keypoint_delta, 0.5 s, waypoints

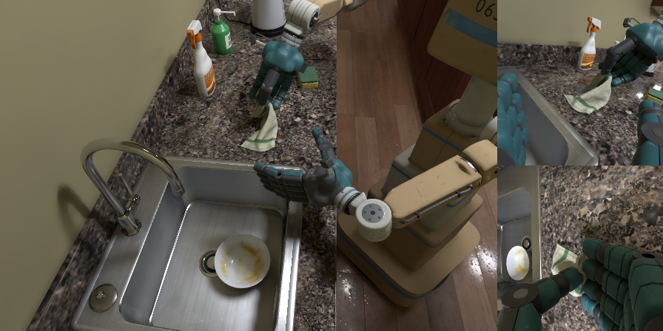R -4 668 831, -46 83 -32, 21 45 87, 0, tips 0 -11 176, 43 13 182, 14 13 182, -14 13 182, -43 13 182. L 65 658 570, -57 11 81, 78 -23 58, 156, tips 0 97 180, 43 -93 183, 14 -93 183, -14 -93 183, -43 -93 183. Camera 1650, -6 77 64, 100 8 0

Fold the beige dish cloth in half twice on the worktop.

R525531525503509518512509514t500510496i500495498m500495498r500495498l500495498 L500500500
